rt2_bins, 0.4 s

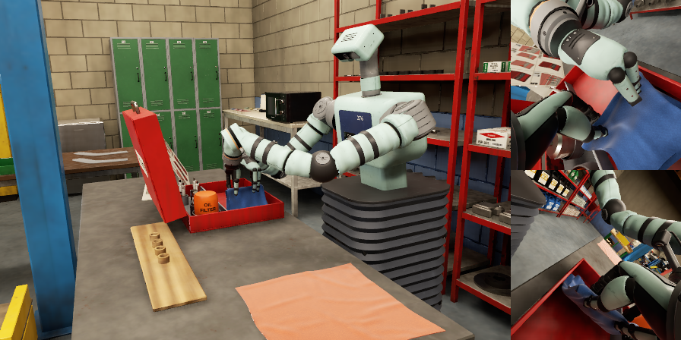R 456 -69 81, 0 19 -98, -1 98 19, 0, tips 11 29 106, 17 41 105, 2 42 106. L 533 -67 80, -1 19 -98, 0 98 19, 0, tips 12 -30 105, 17 -42 106, 3 -41 105. Base. Camera 933 1167 448, -35 -91 -22, -93 37 -3

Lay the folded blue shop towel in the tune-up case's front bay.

0 127 116 113 138 128 127 255 128 128 128 128 128 128 128 128 128 128 116 114 138 127 128 255 128 128 128 128 128 128 128 128 128 128 128 128
